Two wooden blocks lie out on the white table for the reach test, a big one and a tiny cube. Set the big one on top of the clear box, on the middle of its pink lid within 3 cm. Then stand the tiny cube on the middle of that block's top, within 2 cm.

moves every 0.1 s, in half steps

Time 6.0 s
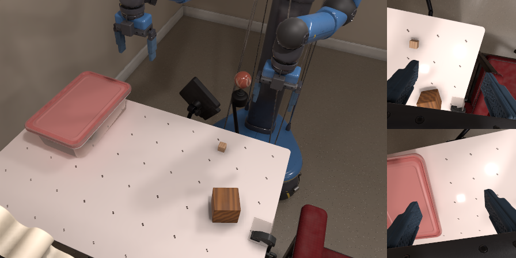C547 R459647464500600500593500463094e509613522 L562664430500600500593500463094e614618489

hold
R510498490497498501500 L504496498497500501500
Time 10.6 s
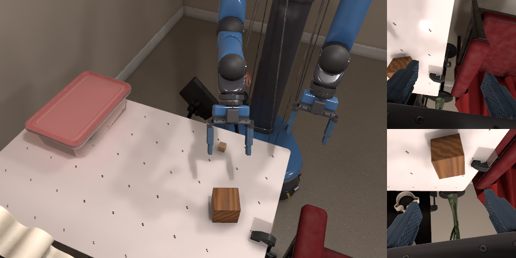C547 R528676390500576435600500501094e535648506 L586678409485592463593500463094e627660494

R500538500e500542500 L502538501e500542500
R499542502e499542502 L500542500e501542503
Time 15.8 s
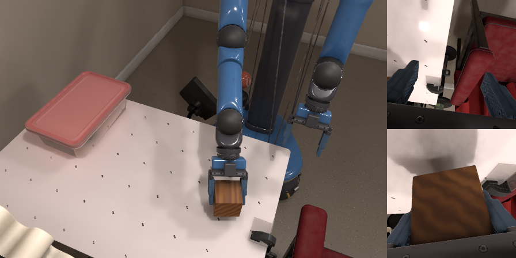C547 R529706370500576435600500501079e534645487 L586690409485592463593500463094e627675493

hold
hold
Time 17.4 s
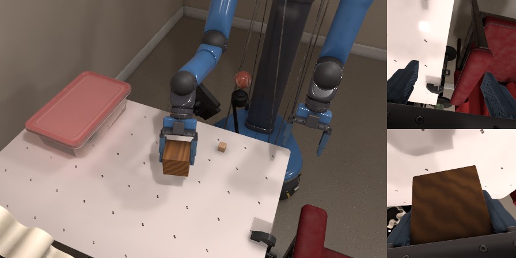C547 R492694396494575435599500490079e521663510 L586690409485592463593500463094e627675493

R415470560500510500500
R416470558500510500500
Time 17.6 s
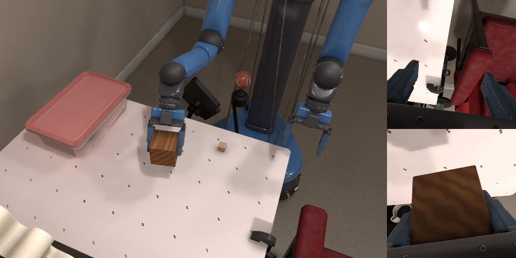C547 R480690404491575435599499486079e519664513 L586690409485592463593500463094e627675493

R416472558501510503500
R413472559499510502500
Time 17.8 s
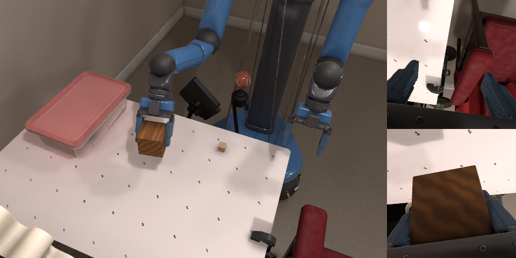C547 R473688409489575435598500483079e516665516 L586690409485592463593500463094e627675493

R415476560500510500500
R414480562500510500500
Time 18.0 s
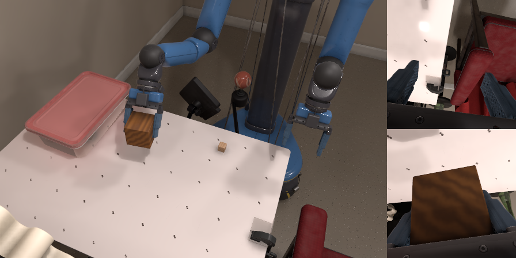C547 R464685415486575436598500479079e513665518 L586690409485592463593500463094e627675493

R415482560500510500500
R414486562500510500500
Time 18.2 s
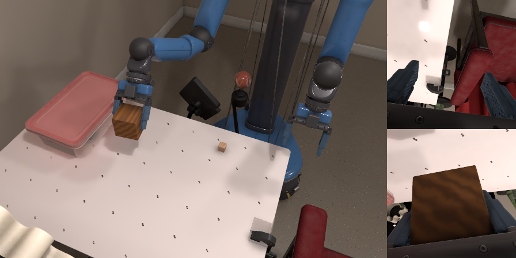C547 R454684422484575436597500476079e509665520 L586690409485592463593500463094e627675493

R415488560500510500500
R414492562500510500500
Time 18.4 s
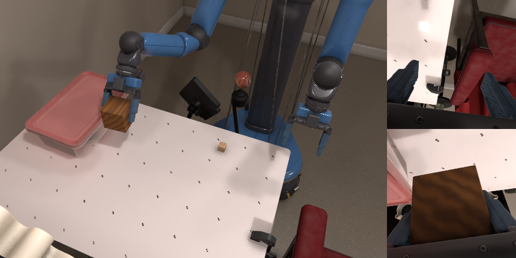C547 R443682431481575437596500471079e506665522 L586690409485592463593500463094e627675493

R414494562500510500500
R414498562500510500500
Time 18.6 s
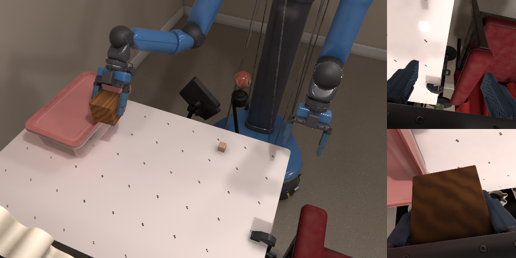C547 R435682436480575438595499469079e502664524 L586690409485592463593500463094e627675493

R414498562501510503500
R414502562501510503500
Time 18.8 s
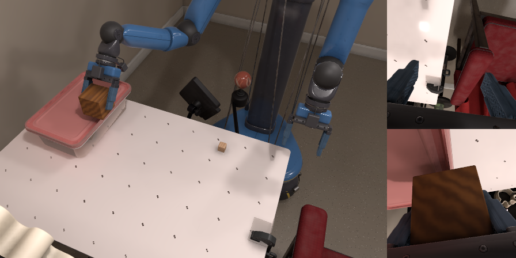C547 R423682444477575439593500464079e498662526 L586690409485592463593500463094e627675493

R420506560500510500500
R432510551
